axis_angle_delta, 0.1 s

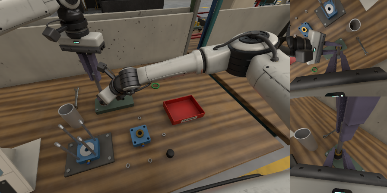R 560 101 77, 50 50 -71, 71 -71 0, 30. L 562 103 189, 1 0 -100, 33 94 0, 15. Base. Camera 147 -16 495, 66 -14 -74, -20 -98 0

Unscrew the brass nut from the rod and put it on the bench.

right position: 0.0 0.0 0.3; rotation: 0.43 -0.82 -0.38 0.1; gripper: 1.0
left position: -0.1 0.0 -0.1; rotation: 0.10 0.96 0.27 0.4; gripper: 0.0
base: 0.0 0.0 0.0
